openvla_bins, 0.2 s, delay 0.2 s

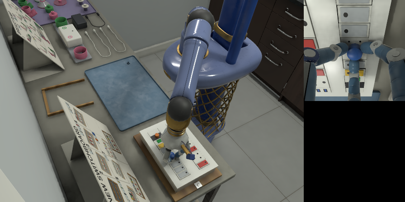R 71 192 979, -4 67 74, -100 -3 -3, 23, tips 0 -20 145, 18 10 147, -17 9 146. Base. Camera 927, 5 -67 -74

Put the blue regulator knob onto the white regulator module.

128 123 122 128 128 128 56 128 128 128 128 128 128 128 128 128 128 128 128
